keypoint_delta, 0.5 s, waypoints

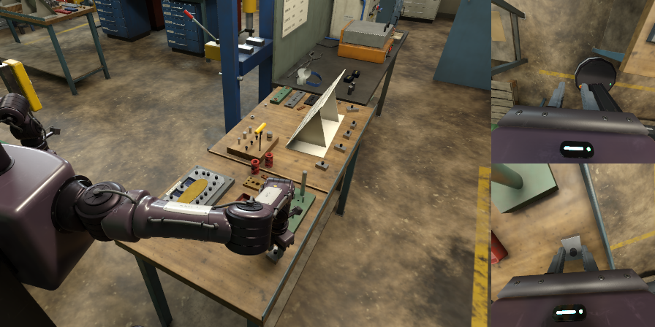R 83 933 672, 0 100 0, 67 0 -74, 32. L -695 761 866, 0 100 0, 90 0 -43, 31. Base. Camera 1826, -1 63 77, 100 2 0

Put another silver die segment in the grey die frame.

R501500499521500478478499524 L500500500500500500500500500 B500500500
